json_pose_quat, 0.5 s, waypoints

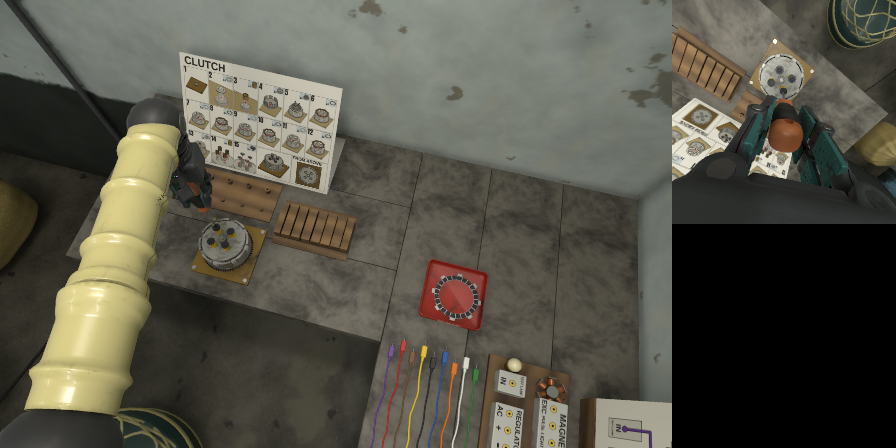R 808 -137 271, -1 2 -100, -46 89 3, 31. Base. Camera 543 -580 1071, 37 17 -91, 41 -91 0
{"arm": {"position": [0.808, -0.137, 0.271], "rotation": [0.004, 0.238, -0.971, -0.013], "gripper": 0.031}, "base": [0.000, 0.000, 0.000]}

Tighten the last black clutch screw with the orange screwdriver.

{"arm": {"position": [0.806, -0.140, 0.267], "rotation": [-0.002, -0.335, -0.942, -0.009], "gripper": 0.000}}
